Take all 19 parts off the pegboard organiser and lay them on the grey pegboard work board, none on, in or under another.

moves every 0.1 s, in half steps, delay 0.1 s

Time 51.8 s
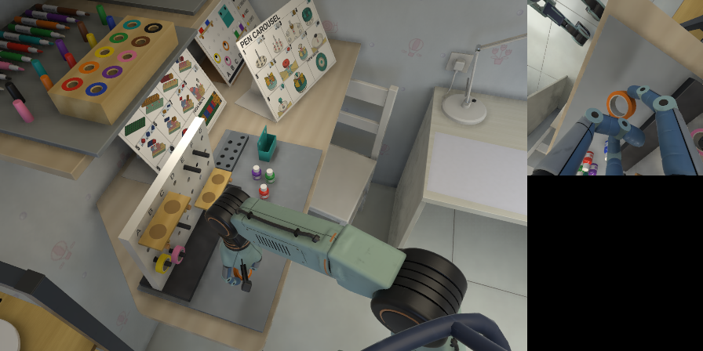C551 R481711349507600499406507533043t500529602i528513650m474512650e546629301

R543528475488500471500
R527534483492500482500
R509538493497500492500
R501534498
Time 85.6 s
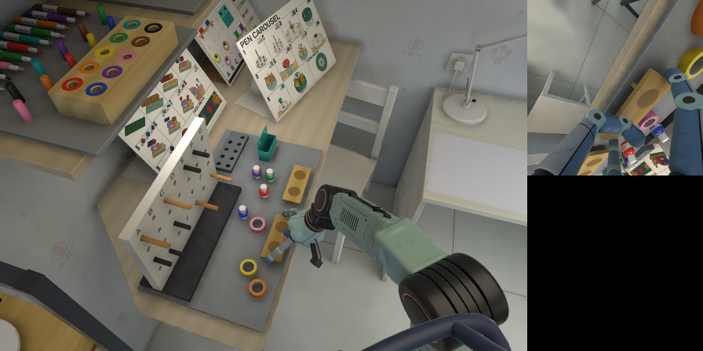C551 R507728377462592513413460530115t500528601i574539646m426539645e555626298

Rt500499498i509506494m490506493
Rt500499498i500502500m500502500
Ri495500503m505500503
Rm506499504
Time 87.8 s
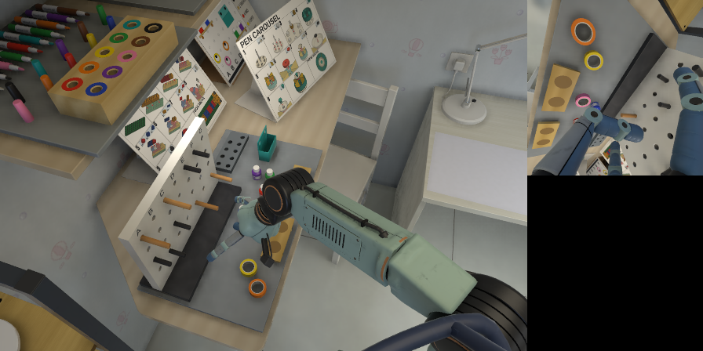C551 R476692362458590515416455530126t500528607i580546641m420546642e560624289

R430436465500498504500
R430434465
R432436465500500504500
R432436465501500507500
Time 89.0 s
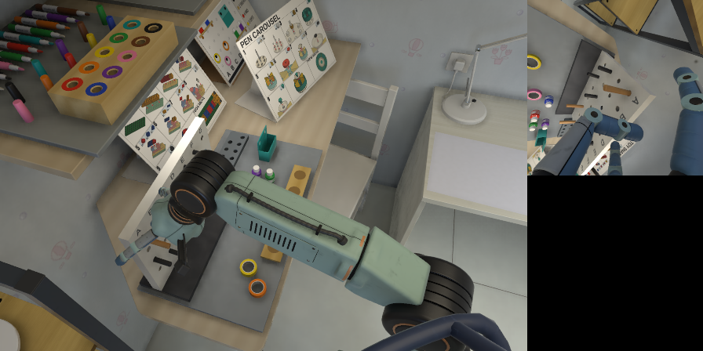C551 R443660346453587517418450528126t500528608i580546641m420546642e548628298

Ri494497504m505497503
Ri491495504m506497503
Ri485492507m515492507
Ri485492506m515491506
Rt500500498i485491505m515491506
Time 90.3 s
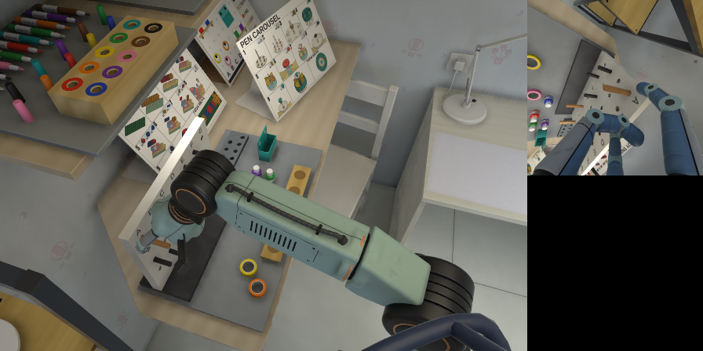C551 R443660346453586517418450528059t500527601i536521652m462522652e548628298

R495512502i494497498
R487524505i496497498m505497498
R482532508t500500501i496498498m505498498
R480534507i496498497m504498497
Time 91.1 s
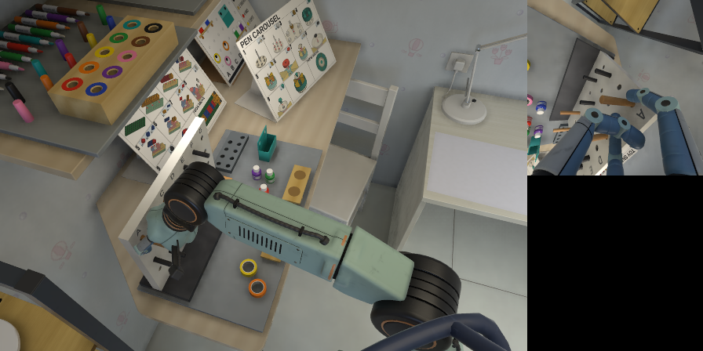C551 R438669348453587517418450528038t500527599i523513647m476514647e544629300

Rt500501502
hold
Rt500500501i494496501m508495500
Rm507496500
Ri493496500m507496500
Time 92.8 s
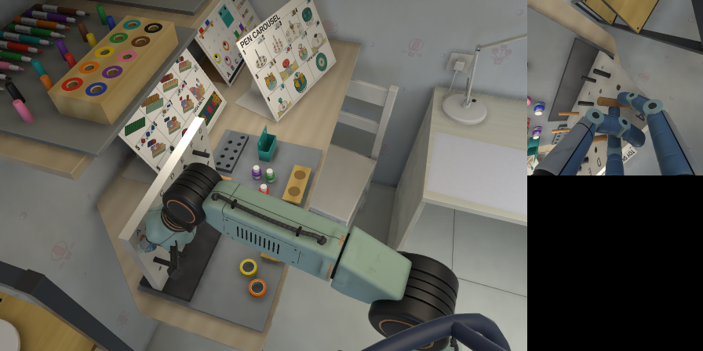C551 R438670348453586517418450528019t500528602i512505647m490504647e544629300

R532498491
R549502486
R558510481
R552542480499500497500
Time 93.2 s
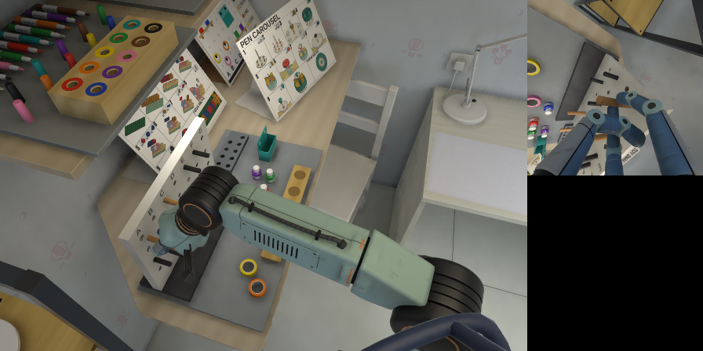C551 R446670346452586517418449528018t500528601i512504647m490502646e550627297

R539578479498500495500
R528594484497500492500
R524598484498500490500
R523602486497500492500
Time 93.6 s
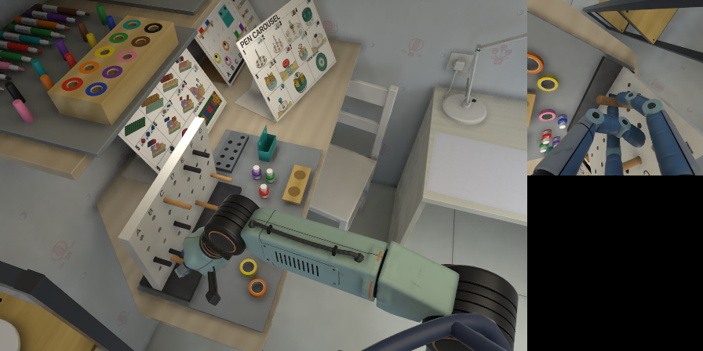C551 R454687342456588515416453529018t500528601i512504647m490502646e558625293

R523602486497500492500
R523600486497502492500
R521598485499500493500
R515588489500500496500
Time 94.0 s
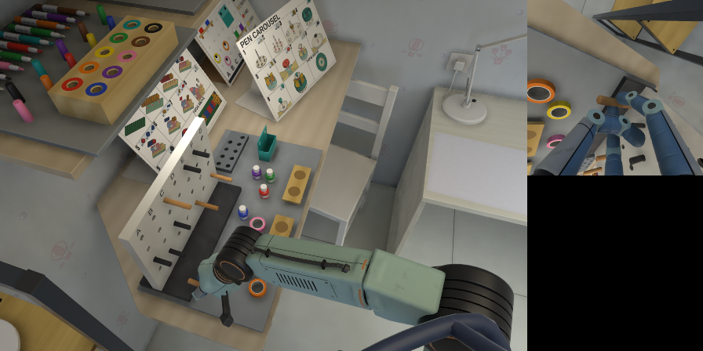C551 R459709338461591514414459530018t500528602i512504647m490502646e557625293

R509574495499500497500
R503552497
R503534499
R500516500
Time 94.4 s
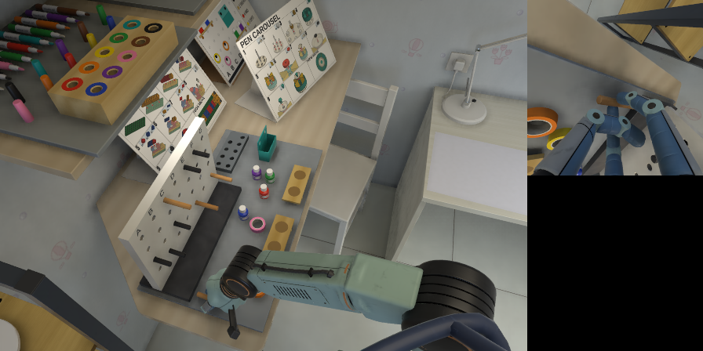C551 R460724337462592513413460530018t500528601i512504647m490502646e553626295

R500504500
hold
hold
Ri506504500m494504500
Rt500499498
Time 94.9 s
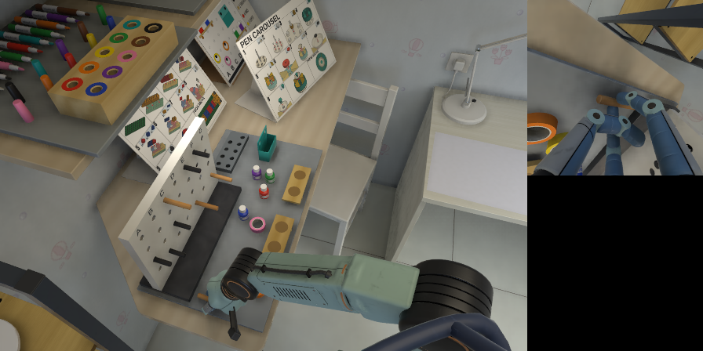C551 R461725337462592513413460530018t500528602i512504647m490502646e552626296

Ri506504499m494504499
Rt500499498i506504499m494504499
Rt500500499i507505500m494506500
Ri505505500m493507501
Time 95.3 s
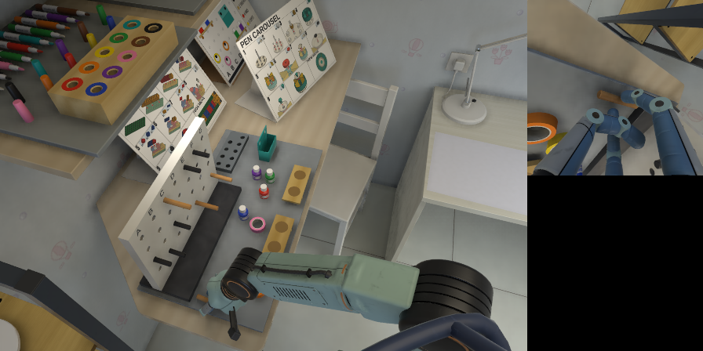C551 R461725337462592513413460530028t500527599i519508646m483506645e552626296

Rt500500501
Rm497503501
Rt500500502
Rt500501502
Rt500501502
hold
R500496500
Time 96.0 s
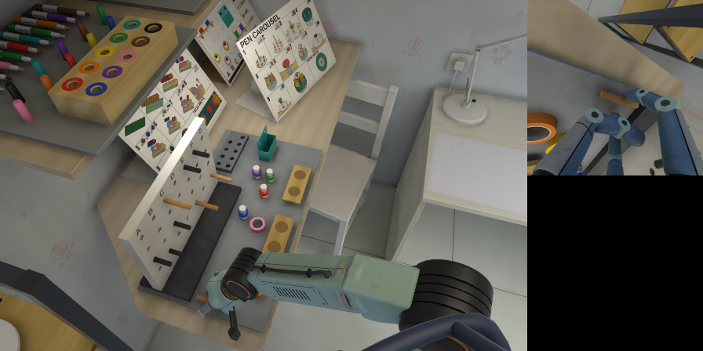C551 R461725337462592513413460530038t500528602i523513646m477513646e552626296

R499478502
R495456502
R481434509501500503500
R462416519502500505500
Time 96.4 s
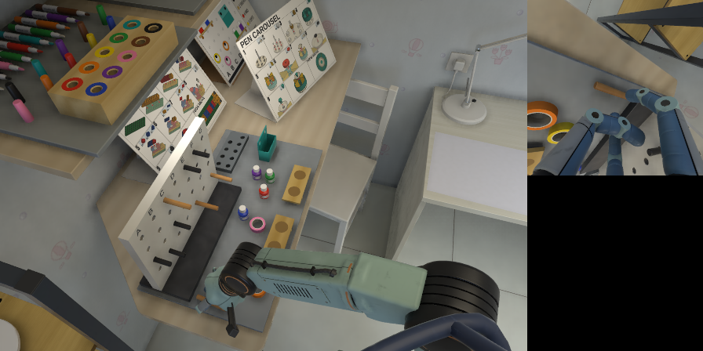C551 R460718337462592513414460530038t500528602i523513646m477513646e554626295

R451412523503500508500
R448412526502500510500
R447410528502500510500
R446420525502500510500
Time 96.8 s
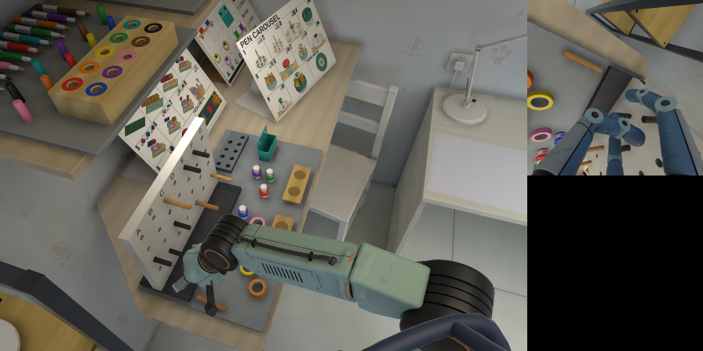C551 R449699343457589515416454529038t500529602i523513646m477513646e553626296

R445458523503500508500
R450500521502500505500
R461522516
R476528510501500503500
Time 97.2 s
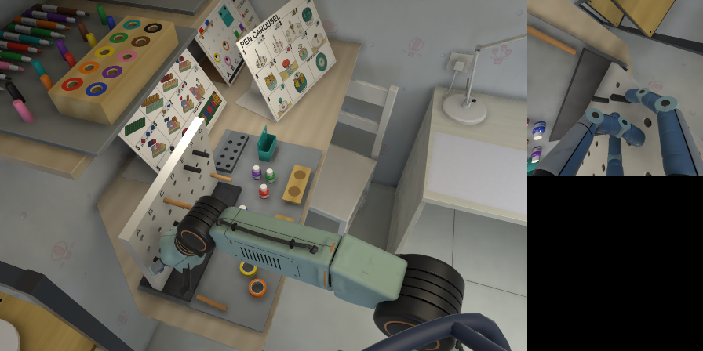C551 R438692348453587516418450529038t500529602i523513646m477513646e545629299

R490518502
R498506499
hold
hold
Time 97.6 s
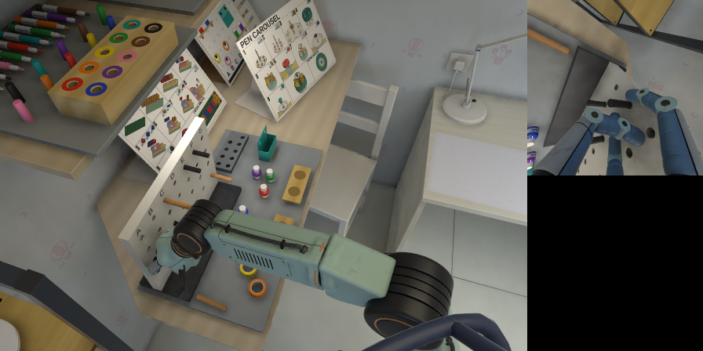C551 R436695349452586517418450528038t500529602i523513646m477513646e542630300

Ri493497501m507497501
hold
Ri493496500m507496500
Ri491495498m509495498
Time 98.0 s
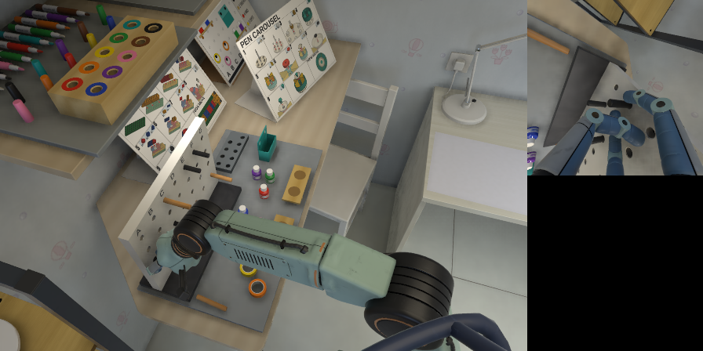C551 R436695349452586517418450528031t500529602i518511648m482511647e542630300

Ri491494497m509495497
Ri491495497m509495497
Ri491495497m509495497
Ri490496497
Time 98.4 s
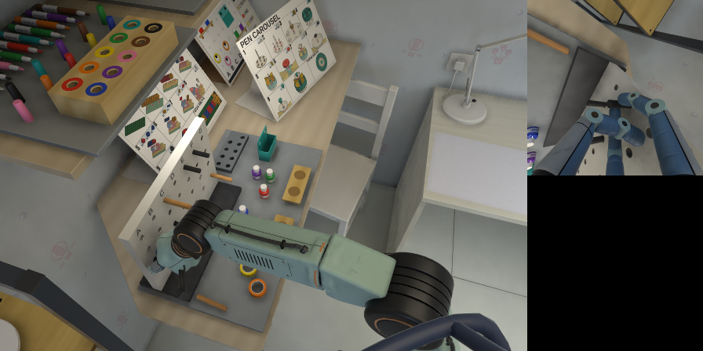C551 R436695349452586517418449528020t500529602i512506646m489506646e542630300

Ri489497496m509496497
Rm511497497
Rm511497496
Rt500499498
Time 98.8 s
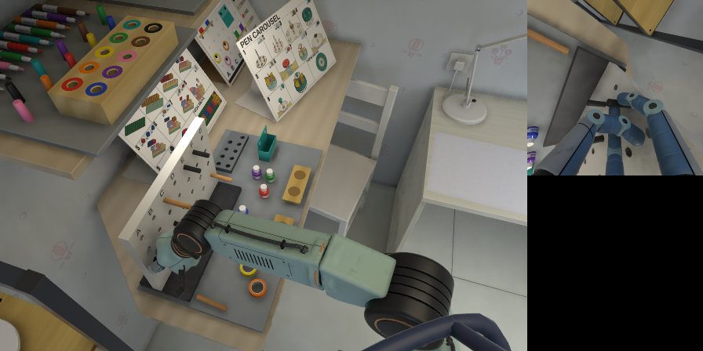C551 R436695349452586517419449528019t500528602i512505647m489505647e543630300

Rt500499497
R497498501
R500494500
R513496495
R530498491
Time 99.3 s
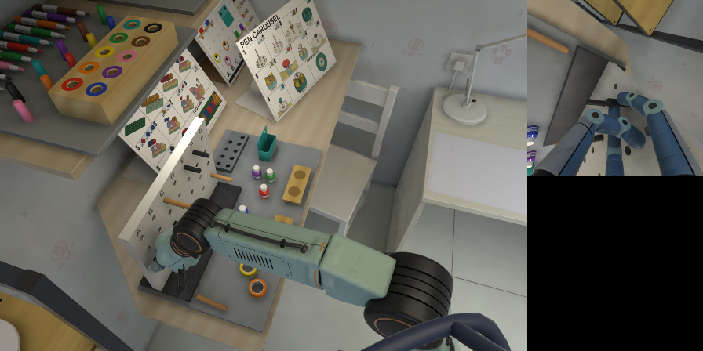C551 R436694349452586517418450528018t500528599i512505647m490504647e542630300

R545498486
R555504482
R567516474499500493500
R577530467496500488500
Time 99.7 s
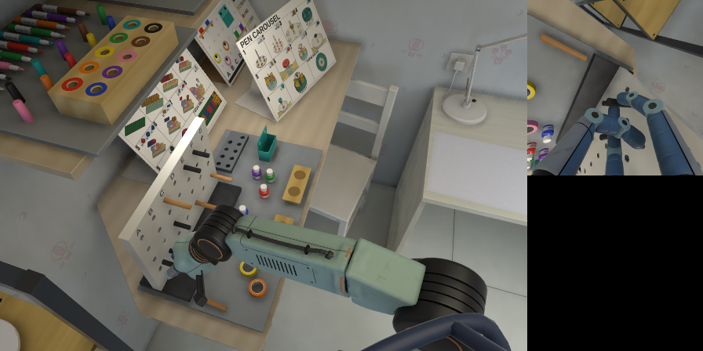C551 R446695345453586517418450528018t500527599i512505647m490504647e551627296

R580544464496500490500
R582550465497500492500
R580550468497500492500
R579550470497500492500
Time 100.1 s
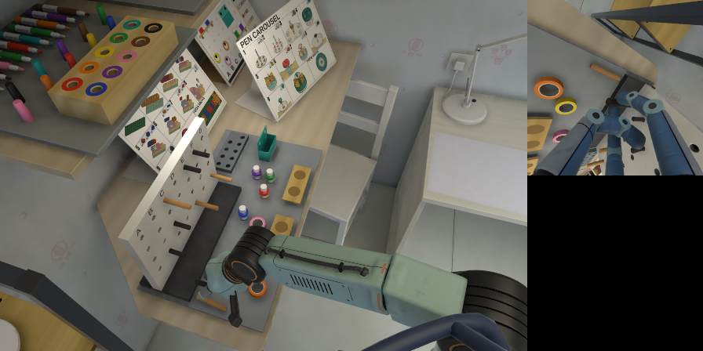C551 R464705337458590515415456529018t500528599i512505647m490504647e563624291

R579552470499500493500
R575552470499500493500
R554556479
R528556490
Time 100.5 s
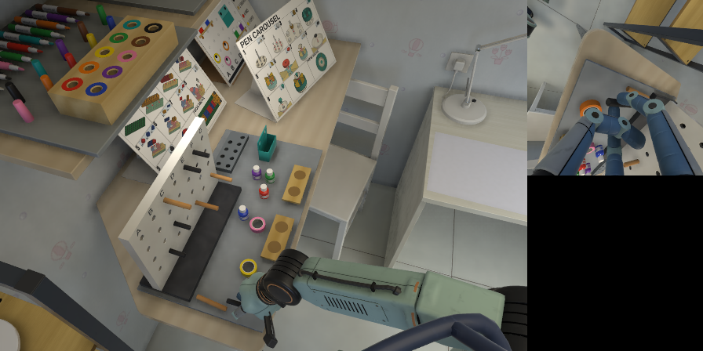C551 R481716330462591514414460530018t500528599i512505647m490504647e573623285

R510546498
R503530499
R500514500
R500504500
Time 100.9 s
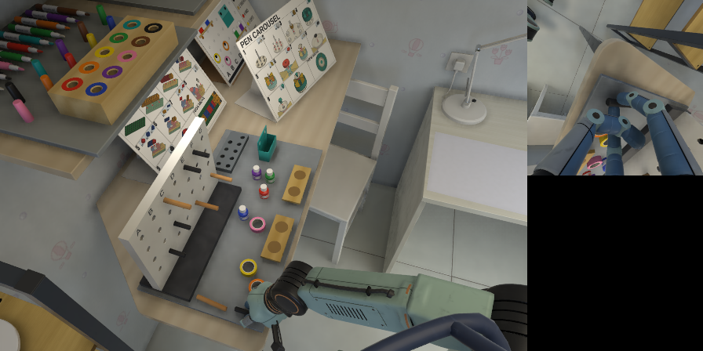C551 R483725329463592513413460530018t500527599i512505647m490504647e572623285

hold
hold
Ri506504499m494504499
Rt500500501
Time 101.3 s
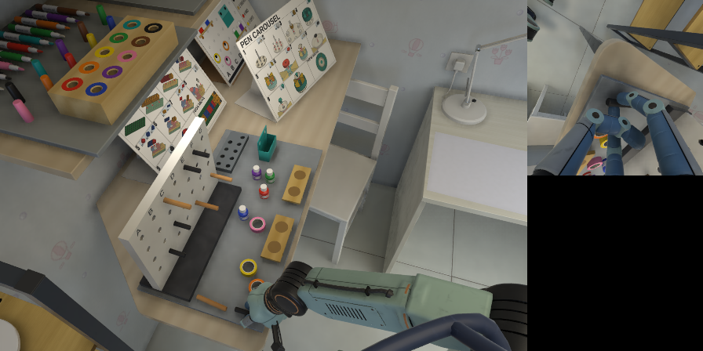C551 R483726329463592513413460530018t500528599i512505647m490504647e571623286

Ri506504499m494504499
Rt500501501i507504499m494504499
Rt500501502i507505501m492505501
Rm493505501
